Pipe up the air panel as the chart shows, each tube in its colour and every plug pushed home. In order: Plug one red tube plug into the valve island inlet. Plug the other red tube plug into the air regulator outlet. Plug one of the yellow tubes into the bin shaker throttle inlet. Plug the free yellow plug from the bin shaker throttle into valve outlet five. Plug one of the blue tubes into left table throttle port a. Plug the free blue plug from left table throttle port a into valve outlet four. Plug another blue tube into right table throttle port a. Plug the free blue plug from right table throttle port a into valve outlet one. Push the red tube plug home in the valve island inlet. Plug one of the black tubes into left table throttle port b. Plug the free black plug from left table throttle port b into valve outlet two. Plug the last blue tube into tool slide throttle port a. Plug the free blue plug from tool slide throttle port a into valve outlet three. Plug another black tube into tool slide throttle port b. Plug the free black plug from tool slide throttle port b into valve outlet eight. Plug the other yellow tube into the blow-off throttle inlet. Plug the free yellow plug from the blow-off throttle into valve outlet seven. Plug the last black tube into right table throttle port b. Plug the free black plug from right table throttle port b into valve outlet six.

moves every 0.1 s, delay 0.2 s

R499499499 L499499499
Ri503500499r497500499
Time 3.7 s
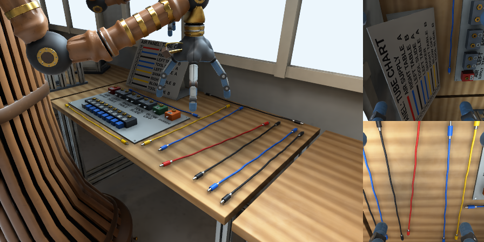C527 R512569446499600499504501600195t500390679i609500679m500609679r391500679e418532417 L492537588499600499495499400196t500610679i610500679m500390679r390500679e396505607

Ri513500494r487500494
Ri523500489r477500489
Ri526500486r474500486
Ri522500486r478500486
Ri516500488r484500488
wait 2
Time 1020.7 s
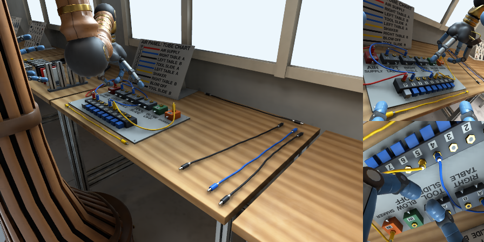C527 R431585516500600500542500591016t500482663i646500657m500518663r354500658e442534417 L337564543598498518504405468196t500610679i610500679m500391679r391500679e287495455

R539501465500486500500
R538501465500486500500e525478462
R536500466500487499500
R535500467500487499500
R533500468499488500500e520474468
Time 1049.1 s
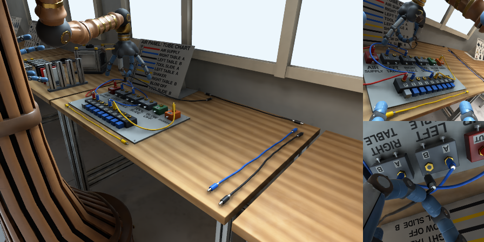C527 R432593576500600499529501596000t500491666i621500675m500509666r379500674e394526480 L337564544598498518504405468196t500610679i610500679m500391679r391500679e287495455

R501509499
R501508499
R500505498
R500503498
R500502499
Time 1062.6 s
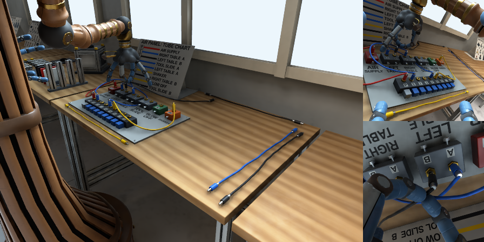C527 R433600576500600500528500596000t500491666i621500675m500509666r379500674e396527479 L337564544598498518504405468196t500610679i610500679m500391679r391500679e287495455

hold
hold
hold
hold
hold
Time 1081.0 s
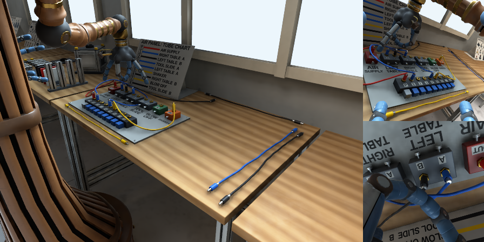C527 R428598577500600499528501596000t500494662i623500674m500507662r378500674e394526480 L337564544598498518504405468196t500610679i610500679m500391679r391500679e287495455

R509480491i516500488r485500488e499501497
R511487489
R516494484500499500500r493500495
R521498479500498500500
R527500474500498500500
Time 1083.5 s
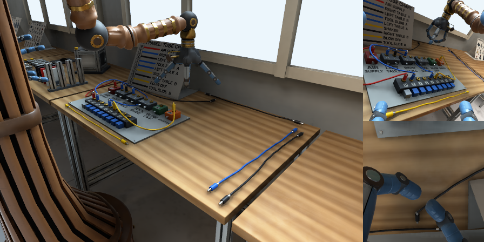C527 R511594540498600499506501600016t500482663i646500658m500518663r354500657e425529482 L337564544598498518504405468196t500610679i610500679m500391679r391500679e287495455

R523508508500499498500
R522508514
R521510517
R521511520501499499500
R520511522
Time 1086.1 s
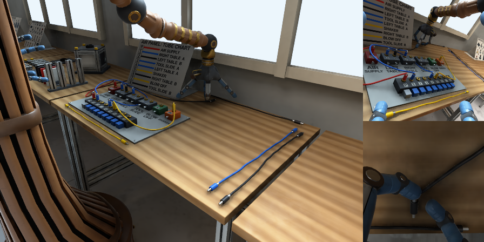C527 R535619561500600499501501600016t500482663i646500658m500518663r354500657e457509506 L337564544598498518504405468196t500610679i610500679m500391679r391500679e287495455

R500504499
R500504499
R500504499
R500503499
R500502499
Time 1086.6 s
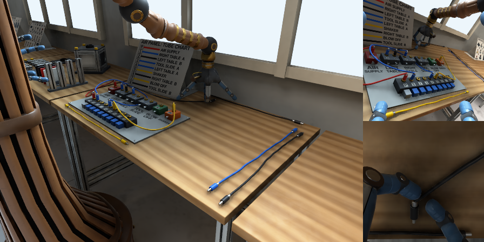C527 R536622561500600499501501600016t500482663i646500658m500518663r354500657e459508505 L337564544598498518504405468196t500610679i610500679m500391679r391500679e287495455

R500501499
R500501499
hold
hold
hold
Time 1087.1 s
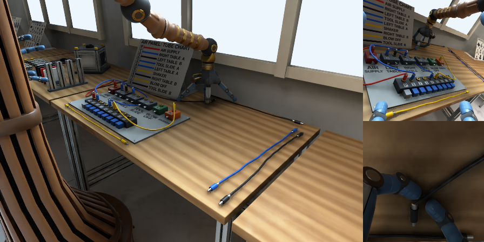C527 R536624561500600499501501600016t500482663i646500658m500518663r354500657e461508505 L337564544598498518504405468196t500610679i610500679m500391679r391500679e287495455

R499499499
Rt500503500m500497500
Rt500505500m500495500
Rt500505500
Rt500505500m500495500
Rt500505500m500495500
Rt500505500m500495500
Rt500505500m500495500
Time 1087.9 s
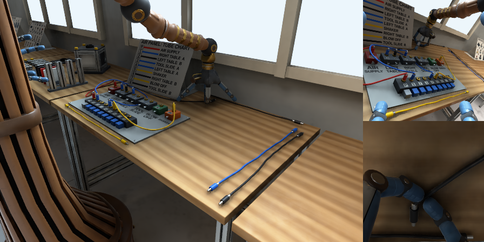C527 R536624561500600499501501600005t500488663i646500658m500513663r354500657e461508505 L337564544598498518504405468196t500610679i610500679m500391679r391500679e287495455

Rt500506499m500494499
Rt500502498m500497498
Rt500504496i499500501m500493495r502500502
Rt500506495i495500504m500491494r506500505
Ri492500507r507500506
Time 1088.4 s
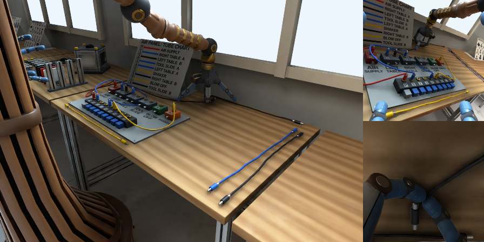C527 R536624561500600499501501600001t500491665i646500658m500511665r354500657e461508505 L337564544598498518504405468196t500610679i610500679m500391679r391500679e287495455

Ri492500507r508500506
Ri492500506r508500506
Ri494500505m500492494r508500506
Ri495500504r508500506
Ri494500504r508500506
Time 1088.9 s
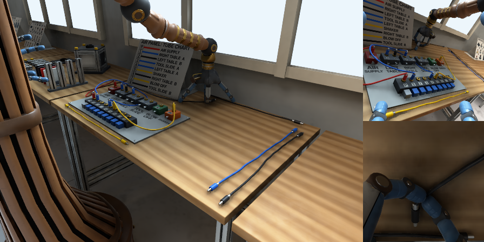C527 R536624561500600499501501600000t500491665i636500666m500510665r362500664e461508505 L337564544598498518504405468196t500610679i610500679m500391679r391500679e287495455

R499499499i497500502r508500505
R499496499r508500505
R499494499
R499492499r507500504
R499489499r507500504
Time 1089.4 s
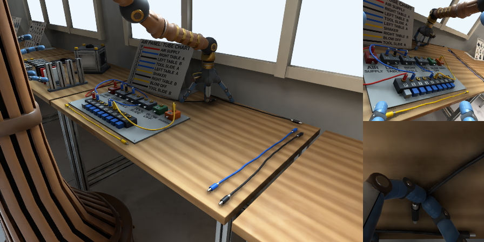C527 R536622561500600499501501600000t500491665i629500671m500510665r370500669e460508505 L337564544598498518504405468196t500610679i610500679m500391679r391500679e287495455

R499487498
R498486497r505500502
R498486495
R496485492r502500501e485506500
R494484490
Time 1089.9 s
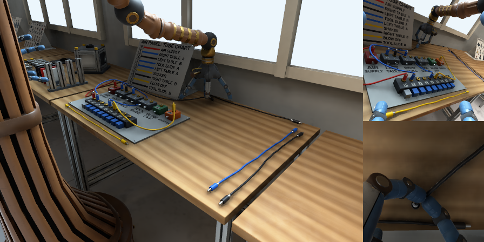C527 R535616560500600499501501600000t500491665i628500671m500510665r378500674e455510505 L337564544598498518504405468196t500610679i610500679m500391679r391500679e287495455

R492483488
R491483486
R492486489
R495490492
R498495495
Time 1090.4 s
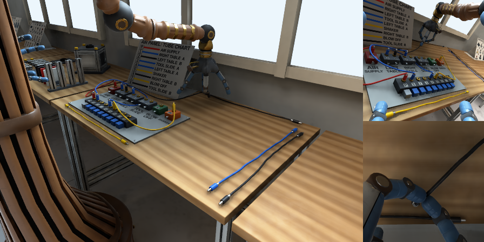C527 R531608555500600500501500600000t500491665i628500671m500510665r379500675e445516502 L337564544598498518504405468196t500610679i610500679m500391679r391500679e287495455

hold
hold
hold
hold
R499499499
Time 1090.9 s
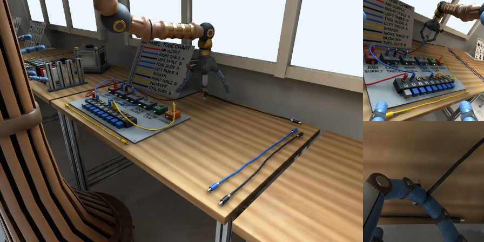C527 R531606553500600499501501600000t500491665i628500671m500510665r379500675e443517501 L337564544598498518504405468196t500610679i610500679m500391679r391500679e287495455

R499499499
R498499499
hold
hold
hold
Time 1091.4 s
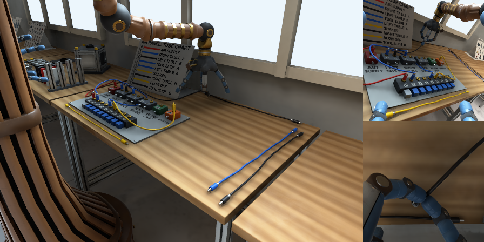C527 R530606553500600499501501600000t500491665i628500671m500510665r379500675e443517501 L337564544598498518504405468196t500610679i610500679m500391679r391500679e287495455

hold
hold
R500499499
hold
hold
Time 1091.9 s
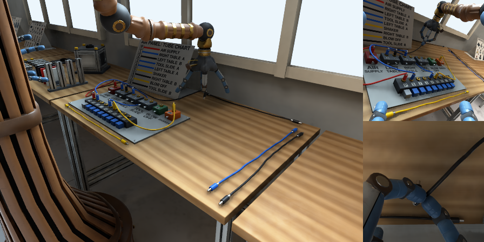C527 R530606553500600499501501600000t500491665i628500671m500510665r379500675e443517501 L337564544598498518504405468196t500610679i610500679m500391679r391500679e287495455

hold
hold
hold
hold
hold
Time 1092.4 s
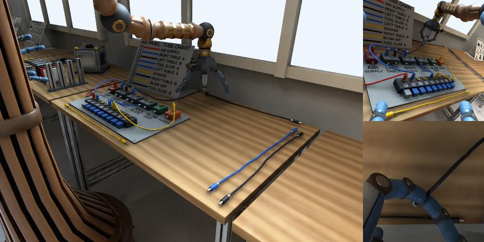C527 R530606553500600499501501600000t500491665i628500671m500510665r379500675e443517501 L337564544598498518504405468196t500610679i610500679m500391679r391500679e287495455

hold
hold
hold
hold
hold
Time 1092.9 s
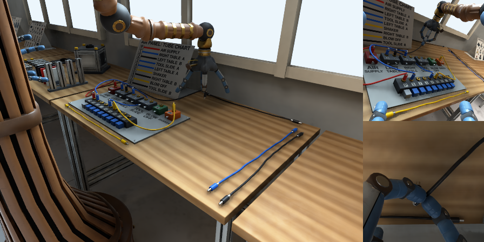C527 R530606553500600499501501600000t500491665i628500671m500510665r379500675e443517501 L337564544598498518504405468196t500610679i610500679m500391679r391500679e287495455

hold
hold
hold
hold
hold
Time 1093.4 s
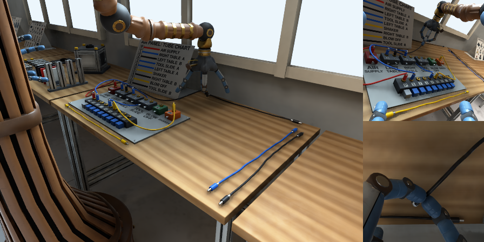C527 R530606553500600499501501600000t500491665i628500671m500510665r379500675e443517501 L337564544598498518504405468196t500610679i610500679m500391679r391500679e287495455

hold
hold
hold
hold
hold
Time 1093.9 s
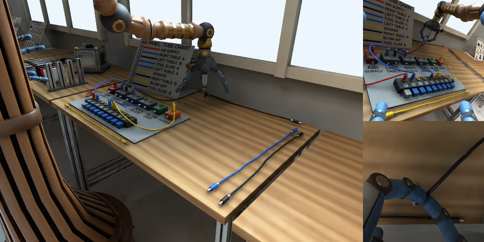C527 R530606553500600499501501600000t500491665i628500671m500510665r379500675e443517501 L337564544598498518504405468196t500610679i610500679m500391679r391500679e287495455

hold
hold
hold
hold
hold
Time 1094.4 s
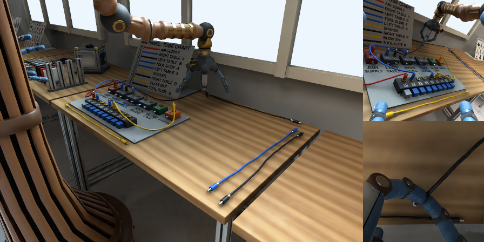C527 R530606553500600499501501600000t500491665i628500672m500510665r379500675e443517501 L337564544598498518504405468196t500610679i610500679m500391679r391500679e287495455

hold
hold
hold
hold
hold
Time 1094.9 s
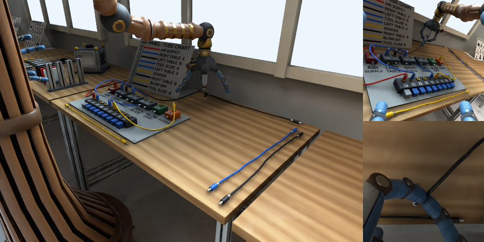C527 R530606553500600499501501600000t500491665i628500672m500510665r379500675e443517501 L337564544598498518504405468196t500610679i610500679m500391679r391500679e287495455

hold
hold
hold
hold
hold
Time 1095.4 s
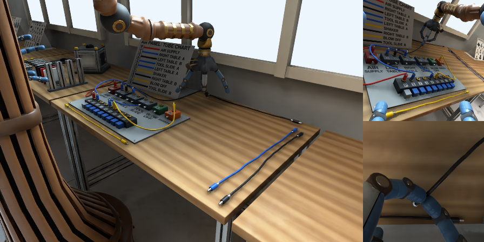C527 R530606553500600499501501600000t500491665i628500672m500510665r379500675e443517501 L337564544598498518504405468196t500610679i610500679m500391679r391500679e287495455

hold
hold
hold
hold
hold
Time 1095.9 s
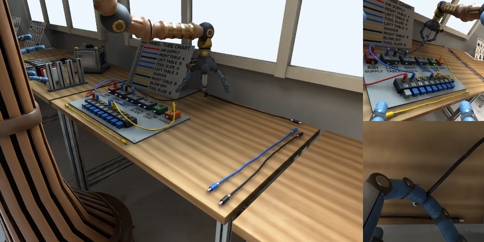C527 R530606553500600499501501600000t500491665i628500672m500510665r379500675e443517501 L337564544598498518504405468196t500610679i610500679m500391679r391500679e287495455

hold
hold
hold
hold
hold
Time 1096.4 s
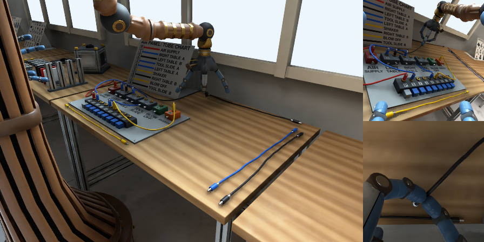C527 R530606553500600499501501600000t500491665i628500672m500510665r379500675e443517501 L337564544598498518504405468196t500610679i610500679m500391679r391500679e287495455

hold
hold
hold
hold
hold
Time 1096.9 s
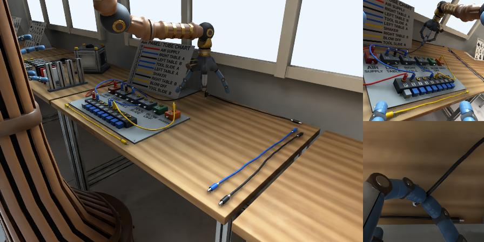C527 R530606553500600499501501600000t500491665i628500671m500510665r379500675e443517501 L337564544598498518504405468196t500610679i610500679m500391679r391500679e287495455

hold
hold
hold
hold
hold
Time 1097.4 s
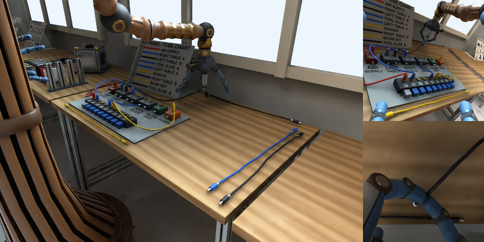C527 R530606553500600499501501600000t500491665i628500671m500510665r379500675e443517501 L337564544598498518504405468196t500610679i610500679m500391679r391500679e287495455

hold
hold
hold
hold
hold
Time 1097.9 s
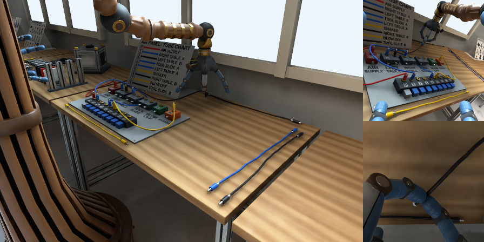C527 R530606553500600499501501600000t500491665i628500671m500510665r379500675e443517501 L337564544598498518504405468196t500610679i610500679m500391679r391500679e287495455

R497494494500503500500
R493489489500505500500
R489484485500507500500
R485481483500509500500
R483480483500510500500
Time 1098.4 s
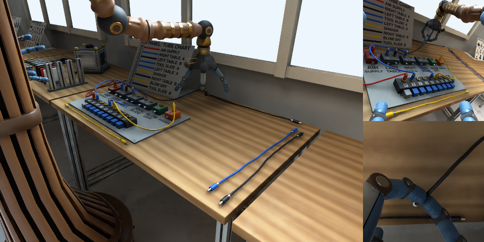C527 R528603551500600499506501600000t500492665i629500671m500510665r379500675e440519499 L337564544598498518504405468196t500610679i610500679m500391679r391500679e287495455

R482480484500509501500e481508489
R480482487500509501500
R477483491499510501500
R476484493499511501500
R475484496500511501500
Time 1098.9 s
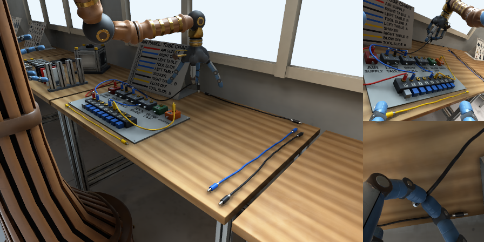C527 R518592543501600500524500597000t500492664i629500671m500510665r379500675e429525491 L337564544598498518504405468196t500610679i610500679m500391679r391500679e287495455

R474485498500512501500
R472485500499514501500
R469485500499514501500e480501495
R466485500500514501500
R463486502500515501500
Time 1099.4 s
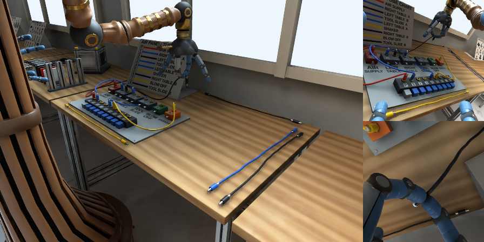C527 R504584542501600500546500589000t500492664i629500671m500510664r379500675e420528484 L337564544598498518504405468196t500610679i610500679m500391679r391500679e287495455

R462487502499515502500
R462488502499514502500
R462490501499514501500e477499493
R463492502499514501500
R464493505500513501500
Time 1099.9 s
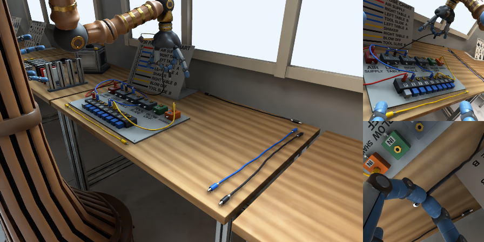C527 R484576544501600500568500573000t500492664i629500671m500510664r379500675e408529478 L337564544598498518504405468196t500610679i610500679m500391679r391500679e287495455

R466494507500511501500
R467495509499509501500
R468496512499508501500
R468496515500507501500
R468496517500507501500
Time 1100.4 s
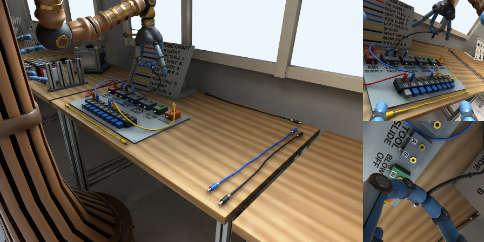C527 R465573548500600500582500557000t500492664i629500671m500510664r379500675e396528475 L337564543598498518504405468196t500610679i610500679m500391679r391500679e287495455

R469496518500507501500e477488510
R469497518500507501500
R469498518500507500500
R470498517500508500500
R474497514500507500500
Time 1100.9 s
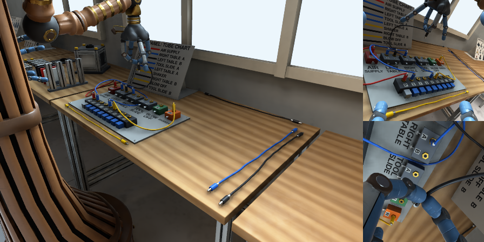C527 R448571558499600500589501545000t500492664i629500671m500510664r379500675e384522480 L337564544598498518504405468196t500610679i610500679m500391679r391500679e287495455

R484498507500504500500
hold
hold
hold
hold
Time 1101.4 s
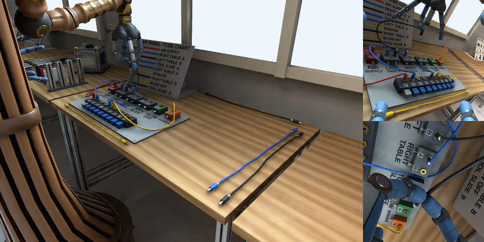C527 R438571563500600500593500537000t500492664i629500671m500510664r379500675e378519482 L337564544598498518504405468196t500610679i610500679m500391679r391500679e287495455

hold
R501500500
R502500500
hold
hold
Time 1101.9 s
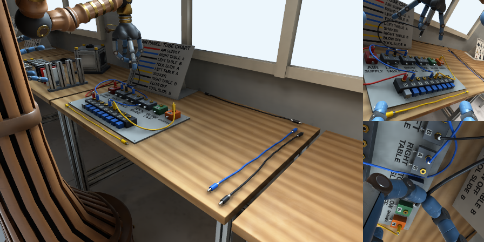C527 R439571563499600500593501537000t500492664i629500671m500510664r379500675e378519482 L337564544598498518504405468196t500610679i610500679m500391679r391500679e287495455

hold
hold
hold
hold
Re504503498
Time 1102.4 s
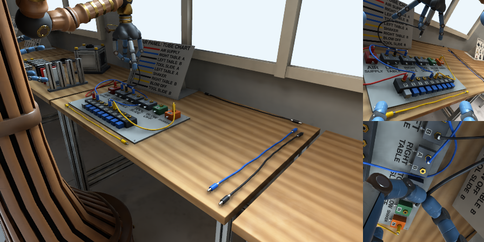C527 R439571563499600500593501537000t500492664i629500671m500510664r379500675e378519482 L337564543598498518504405468196t500610679i610500679m500391679r391500679e287495455

Re513509493
Re519513490
R501500499e521513489
Re522512490
Re522511491
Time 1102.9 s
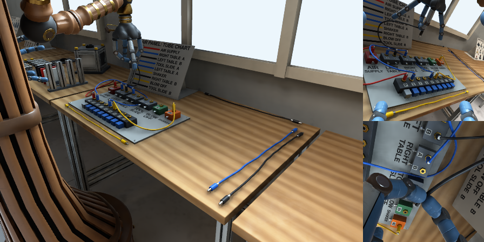C527 R439571563500600500593500537000t500492664i629500671m500510664r379500675e383522479 L337564543598498518504405468196t500610679i610500679m500391679r391500679e287495455

Re521511491
Re520509492
Re520508493
Re519507493
Re518507494
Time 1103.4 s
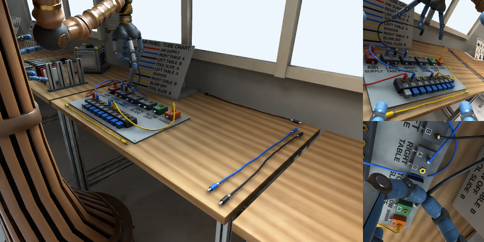C527 R439571563500600500593500537000t500492664i629500671m500510664r379500675e394528474 L337564544598498518504405468196t500610679i610500679m500391679r391500679e287495455

Re517506494
Re517505495
Re516504495
Re514504496
Re513503496
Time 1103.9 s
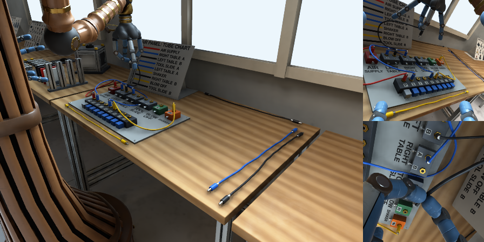C527 R439571563500600500593500537000t500492664i629500671m500510664r379500675e404531471 L337564544598498518504405468196t500610679i610500679m500391679r391500679e287495455

Re513503496
Re512502497
Re511502497
Re510502497
Re510502497
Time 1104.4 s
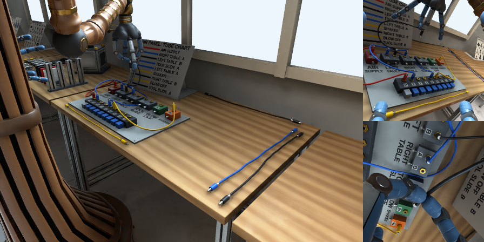C527 R439571563500600500593500537000t500492665i629500671m500510664r379500675e411533469 L337564544598498518504405468196t500610679i610500679m500391679r391500679e287495455

hold
Re509501498
R499500499
R491500501500503500500
R479499504501506500500
